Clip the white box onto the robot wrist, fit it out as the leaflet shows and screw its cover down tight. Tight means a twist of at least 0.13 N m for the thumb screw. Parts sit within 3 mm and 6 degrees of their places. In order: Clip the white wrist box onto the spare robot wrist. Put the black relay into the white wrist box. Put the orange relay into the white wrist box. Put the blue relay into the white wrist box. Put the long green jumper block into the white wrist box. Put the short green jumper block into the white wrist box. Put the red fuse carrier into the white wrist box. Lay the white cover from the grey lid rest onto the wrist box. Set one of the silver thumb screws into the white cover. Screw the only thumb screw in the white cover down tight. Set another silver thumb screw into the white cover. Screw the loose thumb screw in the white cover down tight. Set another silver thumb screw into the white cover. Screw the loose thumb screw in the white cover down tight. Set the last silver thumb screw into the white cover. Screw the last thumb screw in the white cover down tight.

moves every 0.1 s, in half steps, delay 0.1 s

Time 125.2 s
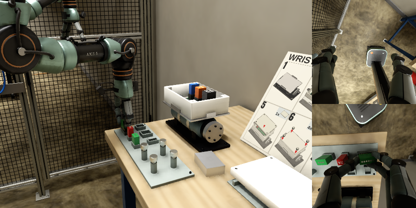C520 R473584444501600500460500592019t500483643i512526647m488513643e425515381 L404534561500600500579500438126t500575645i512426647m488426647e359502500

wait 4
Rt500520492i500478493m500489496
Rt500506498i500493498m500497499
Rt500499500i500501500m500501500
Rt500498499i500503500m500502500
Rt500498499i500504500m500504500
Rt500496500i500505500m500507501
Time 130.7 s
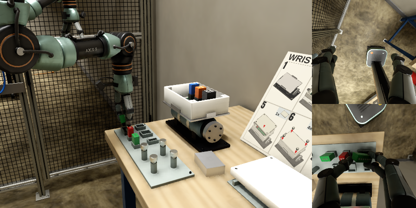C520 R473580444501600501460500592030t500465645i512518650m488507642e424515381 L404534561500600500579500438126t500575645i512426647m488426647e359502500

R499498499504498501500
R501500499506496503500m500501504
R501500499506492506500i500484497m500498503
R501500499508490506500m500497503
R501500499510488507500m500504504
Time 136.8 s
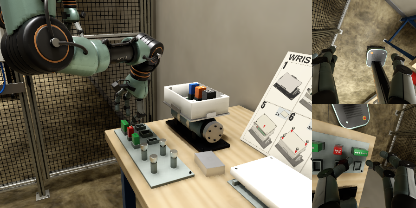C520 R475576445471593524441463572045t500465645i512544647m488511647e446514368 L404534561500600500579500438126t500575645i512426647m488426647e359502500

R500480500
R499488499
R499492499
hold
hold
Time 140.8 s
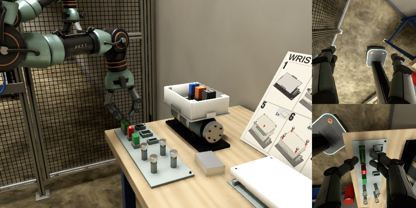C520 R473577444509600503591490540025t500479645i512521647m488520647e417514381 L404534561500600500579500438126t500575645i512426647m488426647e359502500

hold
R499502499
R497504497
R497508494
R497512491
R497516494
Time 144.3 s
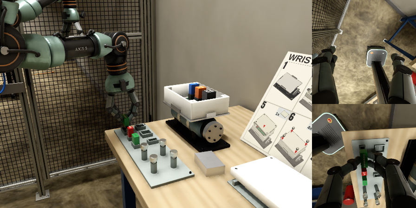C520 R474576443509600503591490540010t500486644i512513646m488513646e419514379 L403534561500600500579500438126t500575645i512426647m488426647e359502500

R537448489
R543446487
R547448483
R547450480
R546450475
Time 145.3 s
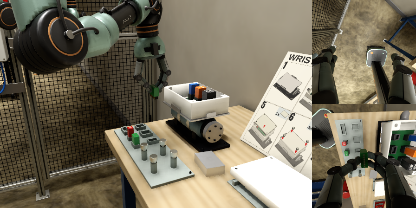C520 R500550434509600503591490540010t500486644i512513646m488513646e458510363 L404534561500600500579500438126t500575645i512426647m488426647e359502500

R567476486
R567486491
R569492494
R569496497
R561504500
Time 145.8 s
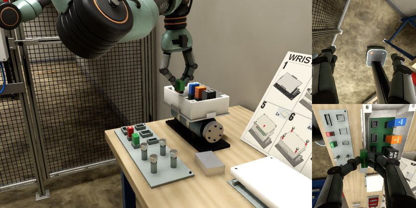C520 R519547432509600503591491540010t500486644i512513646m488513646e476502360 L404534561500600500579500438126t500575645i512426647m488426647e359502500

R549510502
R530518505
R511524503
R501522501
R497512500
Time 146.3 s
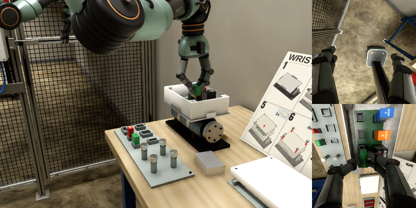C520 R527552433509600503591491540010t500486644i512513646m488513646e478502365 L404534561500600500579500438126t500575645i512426647m488426647e359502500

R497504500
hold
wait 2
R497500497
R497502497
R497504497
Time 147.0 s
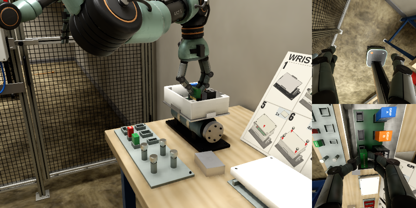C520 R527553433509600503591490540010t500486644i512513646m488513646e477503365 L404534561500600500579500438126t500575645i512426647m488426647e359502500

R497506497501500501500
R496506499
R497506500
R497506500499500501500
R496504499
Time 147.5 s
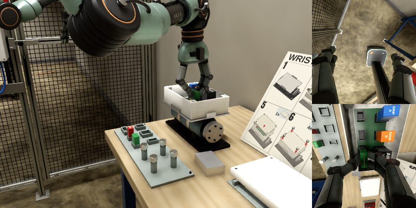C520 R527555433508600503591491540010t500486644i512513646m488513646e476503365 L404534561500600500579500438126t500575645i512426647m488426647e359502500

R496504499
R499504499
R499504499
R497504500
R497504500
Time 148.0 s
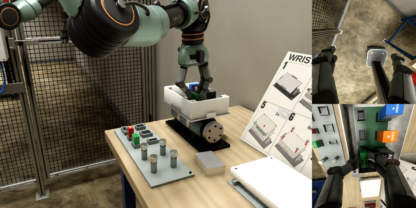C520 R527557433508600503591492540010t500486644i512513646m488513646e476504366 L404534561500600500579500438126t500575645i512426647m488426647e359502500

R499504499
R499504499
R497502497
R497502497
R497504497
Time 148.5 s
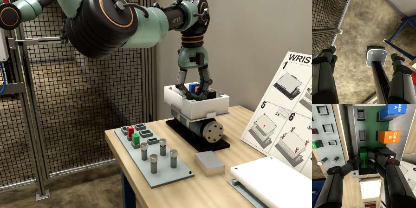C520 R527558433508600503591492540010t500486644i512513646m488513646e475504366 L404534561500600500579500438126t500575645i512426647m488426647e359502500

hold
hold
hold
R496504499
R496508499
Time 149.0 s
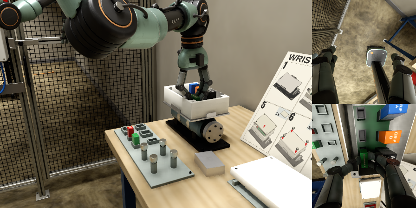C520 R527559433508600503591491540010t500487644i512513646m488513646e475504366 L404534561500600500579500438126t500575645i512426647m488426647e359502500

R496510499
R497510500500500503500
hold
R497512497
Rt500523488i500479490
hold
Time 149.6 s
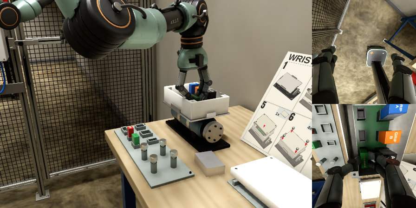C520 R527559433509600504591490540009t500487644i512513646m488513646e475505366 L403534561500600500579500438126t500575645i512426647m488426647e359502500

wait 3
R497508500
R497502500
R497498500
R497496500
hold
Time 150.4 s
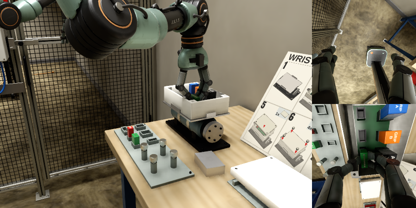C520 R527559433508600503591491540010t500487644i512513646m488513646e475505366 L404534561500600500579500438126t500575645i512426647m488426647e359502500

R497496500
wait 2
Rt500512495i500489496m500489496
Rt500501500i500499500m500499500
Rt500499500i500501500m500501500
R494496500t500499500i500502500m500502500
hold
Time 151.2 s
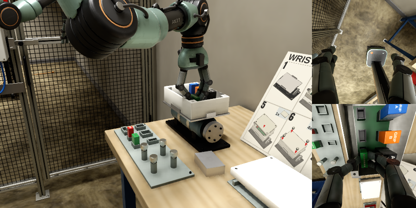C520 R527559433508600503591492540013t500485645i512515647m488515647e475504366 L404533561500600500579500438126t500575645i512426647m488426647e359502500

R497498500
R497496500i500499499
R497494500m500499499
R499488499
R500484497
R500480497
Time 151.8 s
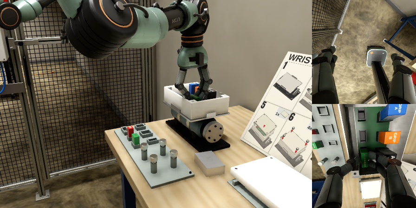C520 R526557433508600503591492540015t500484645i512516646m488516646e476504366 L404534561500600500579500438126t500575645i512426647m488426647e359502500

R497478497t500501499m500499499
R489474497t500500499m500500499
R476468492t500499500i500501500m500501500
R462472489500500497500t500498501m500502501
R447486485t500498501
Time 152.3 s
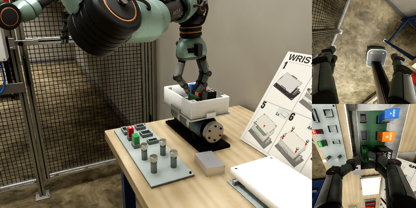C520 R523550432508600503591491540014t500484644i512516646m488516646e476502361 L404534561500600500579500438126t500575645i512426647m488426647e359502500

R437498483t500498501
R435506485
R435512485
R437516483
R440522483
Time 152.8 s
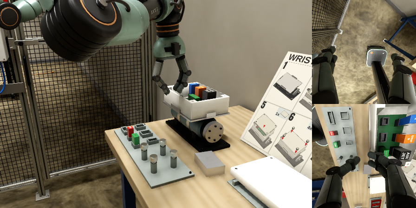C520 R507552428509600503591490540017t500482645i512517646m488517646e466504353 L404534561500600500579500438126t500575645i512426647m488426647e359502500

R444532482
R451538483
R451542486
R448542486
R449544485
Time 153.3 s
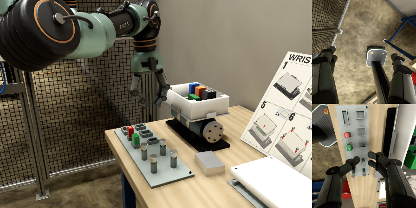C520 R492562424509600503591491540017t500482646i512517646m488517646e448508351 L404534561500600500579500438126t500575645i512426647m488426647e359502500

R455548485
R465552487
R476546490
R487534493
R494518497
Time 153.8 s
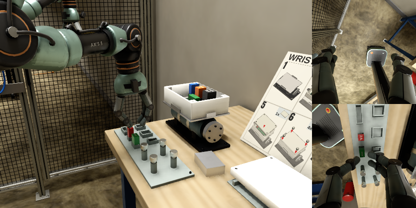C520 R483575420509600503591491540017t500482646i512517646m488517646e435509351 L403534561500600500579500438126t500575645i512426647m488426647e359502500

hold
hold
hold
R500502500t500496500i500504500m500504500
R500506500500502497500
R501512499
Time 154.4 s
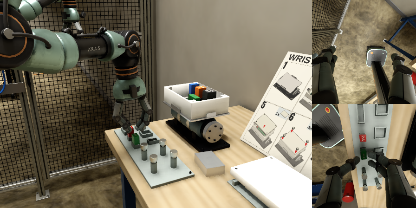C520 R483577420509600503591490540021t500480646i512518646m488518646e434509352 L404534561500600500579500438126t500575645i512426647m488426647e359502500

R500516497
R499516496
R497518497
R499520499
R501518499
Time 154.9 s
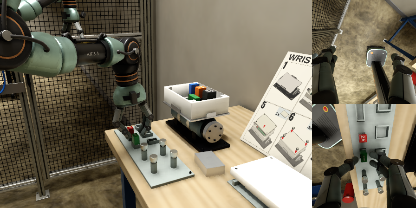C520 R483582420510599503591490539025t500478646i512520646m488521646e433510353 L404534561500600500579500438126t500575645i512426647m488426647e359502500

R500512500
R499508499
hold
hold
hold
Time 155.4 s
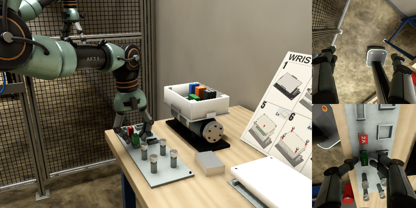C520 R483585420510599503591490539025t500478646i512520646m488521646e433510354 L404534561500600500579500438126t500575645i512426647m488426647e359502500

Rt500505500i500496500m500495500
hold
Rt500505500i500496500
Rt500505500i500496500m500495500
Rt500505500i500496500m500495500
Rt500503500i500496500m500495500
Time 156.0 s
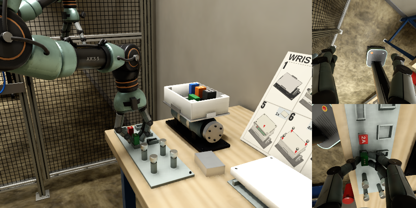C520 R483585420510599503591490539013t500485646i512515647m488515647e433510354 L404534561500600500579500438126t500575645i512426647m488426647e359502500

Rt500504498i500498499m500497499
Rt500513494i500491497m500491496
Rt500521489i500485494m500484493
Rt500523488i500483493m500482492
hold
Ri500483493
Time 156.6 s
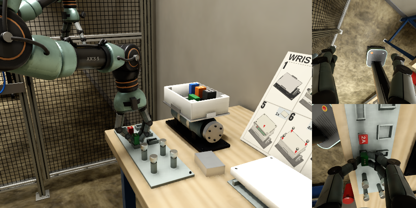C520 R483585420510599503591490539010t500487645i512514646m488514646e433510354 L404534561500600500579500438126t500575645i512426647m488426647e359502500

hold
Rt500511496i500491497m500491497
Rt500501500i500500501m500499500
Rt500499500i500502500m500501500
Rt500498500i500503500m500503500
hold
Rt500499499
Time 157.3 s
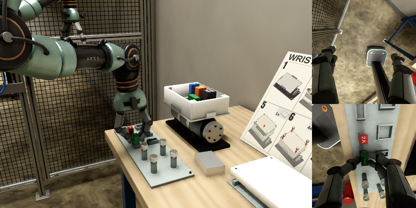C520 R483585420510599503591490539015t500484645i512517647m488516647e433510354 L404534561500600500579500438126t500575645i512426647m488426647e359502500

Ri500500499
Rt500499500
Rt500498501i500499500
R497494500i500500501
hold
R499494499
hold
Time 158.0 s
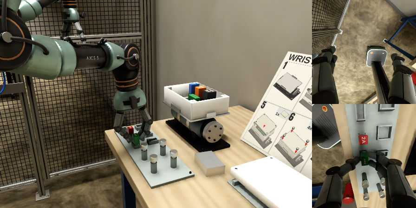C520 R483584420510599503591490539018t500482646i512517647m488517647e433510354 L404534561500600500579500438126t500575645i512426647m488426647e359502500

hold
hold
Rt500505500i500494500m500495500
hold
Rt500506500i500494500m500494500
Rt500505498i500496498m500496498
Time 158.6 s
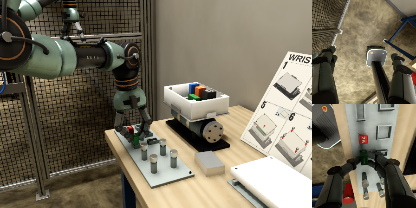C520 R483584420510599503591490539013t500484646i512514648m488514647e433510354 L404534561500600500579500438126t500575645i512426647m488426647e359502500

Rt500513493i500490495m500490495
Rt500521489i500483492m500484492
Rt500523488i500482492m500483492
hold
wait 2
R499494499
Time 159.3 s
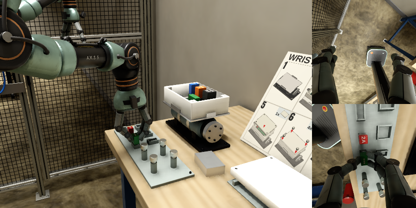C520 R483584420510599503591490539010t500486645i512513646m488513646e433510354 L404534561500600500579500438126t500575645i512426647m488426647e359502500

R499488499
R499478499
R500468500
R504456501
R507450504
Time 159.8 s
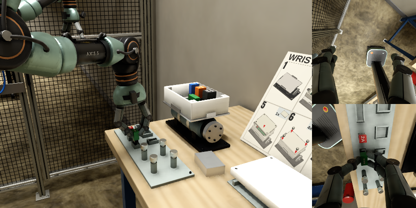C520 R483578420510599503591490539010t500486645i512513646m488513646e435509352 L404534561500600500579500438126t500575645i512426647m488426647e359502500

R514444509
R521440513
R527440516
R528444518
R532446519
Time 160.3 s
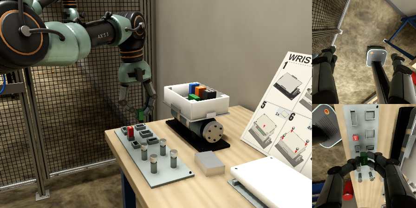C520 R488563424510599503591489539010t500486645i512513646m488513646e445509353 L404534561500600500579500438126t500575645i512426647m488426647e359502500

R534448520
R538452522
R539456523
R543462525
R549466528
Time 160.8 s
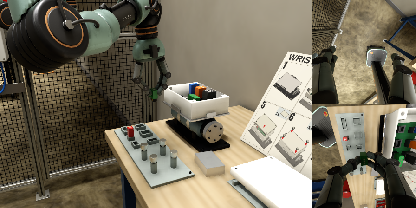C520 R499550431510599503591490539010t500486645i512513646m488513646e460509359 L404534561500600500579500438126t500575645i512426647m488426647e359502500

R553476532
R552488534
R552496534
R553498532501498499500
R548506529
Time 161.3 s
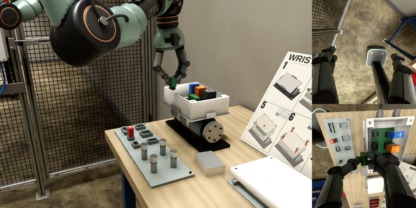C520 R514546440510599503591490539010t500486645i512513646m488513646e469508372 L404534561500600500579500438126t500575645i512426647m488426647e359502500

R536514523
R522520512
R510524504
R501520499
R497512497
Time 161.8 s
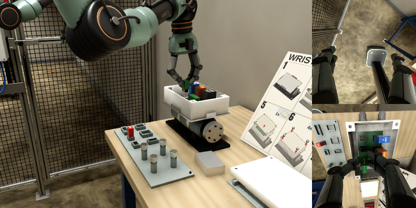C520 R521551445510599503591490540010t500486645i512513646m488513646e471509378 L404534561500600500579500438126t500575645i512426647m488426647e359502500

R499504499
hold
hold
hold
hold
R499500499
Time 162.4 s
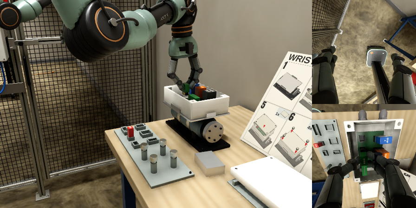C520 R521553445510599504591489540010t500486645i512513646m488513646e470509378 L404534561500600500579500438126t500575645i512426647m488426647e359502500

R499504499
R499506499500502503500
R499506499
R501506499501500501500
R501506499501500501500
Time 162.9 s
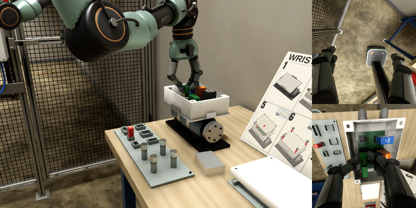C520 R521554445509600503591491539010t500486645i512513646m488513646e470509378 L404534561500600500579500438126t500575645i512426647m488426647e359502500

R500504497
R499504499
R499504499
R499504499
R499504499
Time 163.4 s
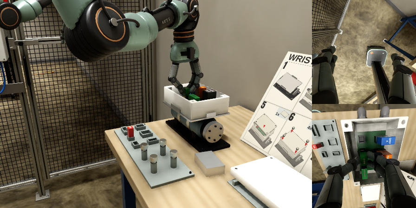C520 R522556445508600504592491539010t500486645i512513646m488513646e470509378 L404534561500600500579500438126t500575645i512426647m488426647e359502500

R499506499
R499504499
R499504499
R499506499
R499504499
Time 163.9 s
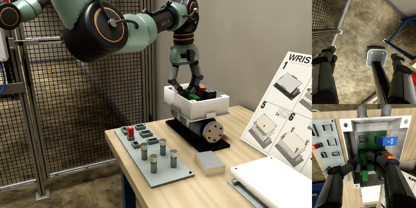C520 R522558445508600504592491539010t500486645i512513646m488513646e469509378 L404534561500600500579500438126t500575645i512426647m488426647e359502500

R499504499
hold
R499502499
R499502499
R499502499
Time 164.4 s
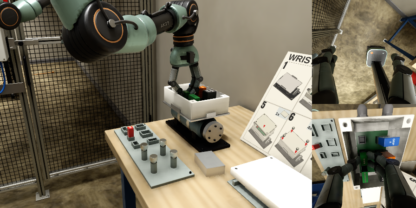C520 R522559445508600504592491539010t500486645i512513646m488513646e469509378 L404534561500600500579500438126t500575645i512426647m488426647e359502500

R499504499
hold
R500498497
hold
hold
hold
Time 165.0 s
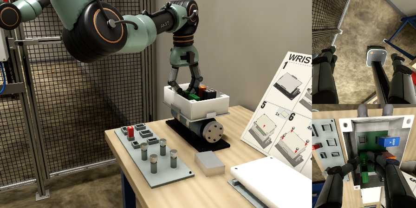C520 R522559445508600504592491539010t500486645i512513646m488513646e469509378 L404534561500600500579500438126t500575645i512426647m488426647e359502500

hold
Ri500482491
Rt500517492i500485494m500487495
Rt500507497i500494498m500495498
Rt500499500i500501500m500501500
R499496499t500499500i500502500m500501500
R499494499i500501500m500501500
R499488499
R499482499
R499478499
